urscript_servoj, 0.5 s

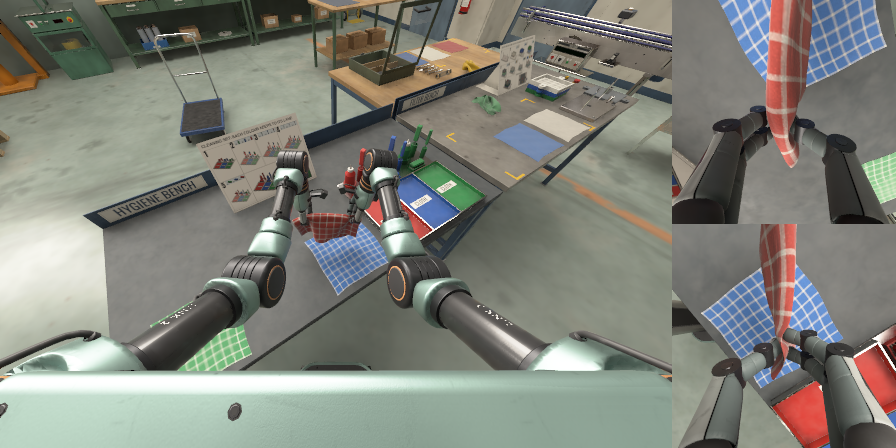R joints 40 -14 62 5 -103 10, 595 -56 159, -5 26 -97, 100 0 -5, 0, tips 0 -8 144, 12 7 145, -12 7 145. L joints 40 -14 61 -8 -104 8, 595 102 148, -6 -5 -100, -100 -1 6, 0, tips 0 8 145, 12 -7 145, -12 -7 146. Torso joints 860. Base. Head 0 54. Camera 127 2 772, 59 0 -81, 0 -100 0
servoj([0.6935, -0.2441, 1.0781, 0.0789, -1.7906, 0.1804]) # right
rq_move(255) # right
set_thumb([0.000, -0.008, 0.144]) # right
set_index([0.012, 0.007, 0.145]) # right
set_middle([-0.012, 0.007, 0.145]) # right
servoj([0.6985, -0.2505, 1.0563, -0.1353, -1.8129, 0.1481]) # left
rq_move(255) # left
set_thumb([0.000, 0.008, 0.145]) # left
set_index([0.012, -0.007, 0.145]) # left
set_middle([-0.012, -0.007, 0.146]) # left
set_torso([0.860])
set_base([0.000, 0.000, 0.0000])
set_head([-0.0009, 0.9417])

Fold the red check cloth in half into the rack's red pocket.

servoj([0.6923, -0.2441, 1.0801, 0.0783, -1.7915, 0.1802]) # right
set_thumb([0.000, -0.006, 0.144]) # right
set_index([0.012, 0.005, 0.144]) # right
set_middle([-0.012, 0.004, 0.144]) # right
servoj([0.6970, -0.2512, 1.0588, -0.1360, -1.8134, 0.1481]) # left
set_thumb([0.000, 0.005, 0.144]) # left
set_index([0.012, -0.004, 0.144]) # left
set_middle([-0.012, -0.004, 0.145]) # left
set_base([0.079, 0.043, -0.2949])
